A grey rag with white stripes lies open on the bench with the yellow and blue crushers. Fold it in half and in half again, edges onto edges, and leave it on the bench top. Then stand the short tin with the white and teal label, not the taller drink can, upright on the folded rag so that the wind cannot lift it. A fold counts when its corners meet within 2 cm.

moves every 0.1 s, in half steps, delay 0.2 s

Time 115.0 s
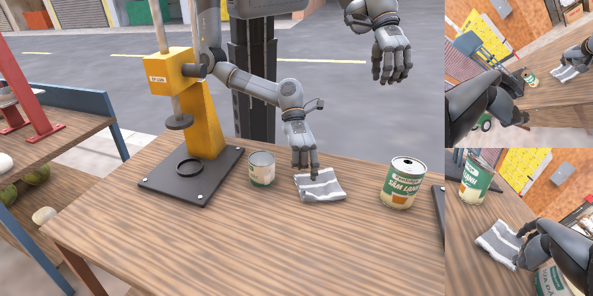C533 R547615389501599483500483401018t514529623i527590625m506539606r488537602e484558484 L607566424499599486504514599041t517482624i526425625m506425625r485425621e640546535

R500516503517516499500e514494479
R498516501516516498500e511494479
R497514500512512499500e505494481
R497510500e503496488
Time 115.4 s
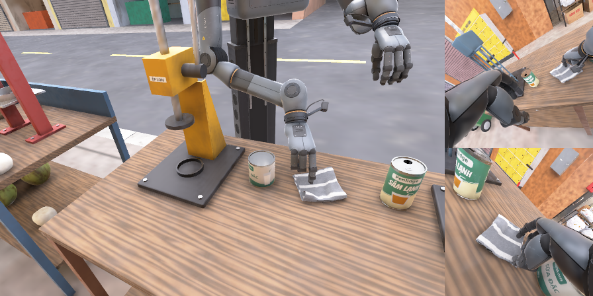C533 R547618390500600494489494401018t514529623i527590625m506539605r488537602e486557480 L607566424499599486504514599041t517482624i526425625m506425625r485425621e640546535

Re501498494
R500502500500500500500
hold
hold
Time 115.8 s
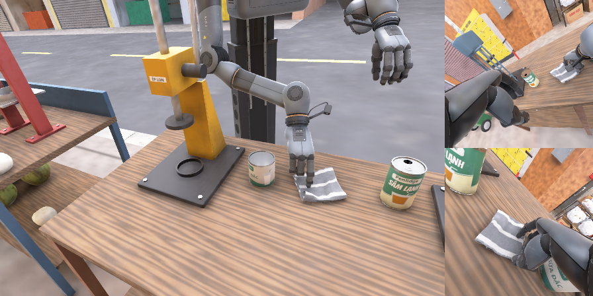C533 R546620390500600497485497401018t514529623i527590625m506539605r488537602e486556478 L607566424499599486504514599041t517482624i526425625m506425625r485425621e640546535

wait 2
R500504497
R500506497
R500506497
R500506500
